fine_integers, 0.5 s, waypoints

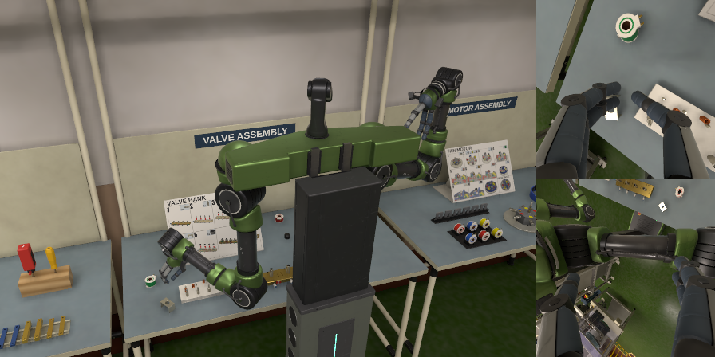R 166 -451 1514, -19 50 -85, 36 -77 -53, 126, tips 0 -75 146, 12 74 147, -12 74 147. L 390 441 917, 17 37 -91, 37 -88 -29, 15, tips 0 17 145, 12 -15 146, -12 -15 146. Base. Camera -1024 522 2111, 83 -29 -48, -34 -94 0
16646,-45094,151402,-25266,-5479,1068,12610,0,-7484,14559,1152,7363,14674,-1151,7362,14674,38980,44113,91685,-27381,-4824,-3385,1466,0,1680,14518,1152,-1496,14626,-1151,-1496,14626,0,0,0

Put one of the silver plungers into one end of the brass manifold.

16224,-44842,151538,-25286,-5490,1048,12610,0,-7483,14560,1152,7361,14675,-1152,7360,14675,38717,44265,91735,-27401,-4837,-3432,1503,0,1702,14602,1151,-1621,14700,-1151,-1620,14700,1488,-456,-420
